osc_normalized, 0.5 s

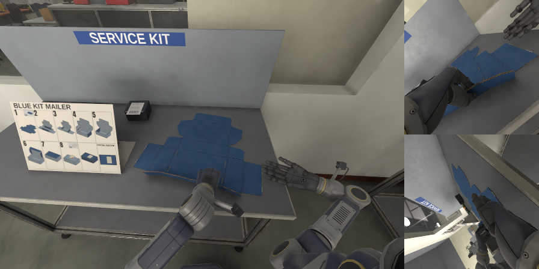R 447 -309 987, 28 79 54, 56 32 -76, 29, tips 55 104 74, 27 143 97, 4 154 102, -17 143 100, -39 120 88. L 416 -63 893, 26 -8 -96, -92 29 -27, 0, tips 15 -39 124, 22 -51 126, 4 -52 124, -12 -51 121, -28 -50 110. Base. Camera 114 -5 1475, 71 -3 -71, -5 -100 0

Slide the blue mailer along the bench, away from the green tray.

[0.000, 0.007, 0.002, 0.000, 0.000, 0.000, 0.39, 0.000, 0.000, 0.000, 0.000, 0.000, 0.000, 0.000, 0.000, 0.000, 0.000, 0.000, 0.000, 0.000, 0.000, 0.000, -0.044, 0.013, 0.025, 0.004, 0.001, -0.009, 1.00, 0.000, 0.000, 0.000, 0.000, 0.000, 0.000, 0.000, 0.000, 0.000, 0.000, 0.000, 0.000, 0.000, 0.000, 0.000, 0.000, 0.000, 0.000]
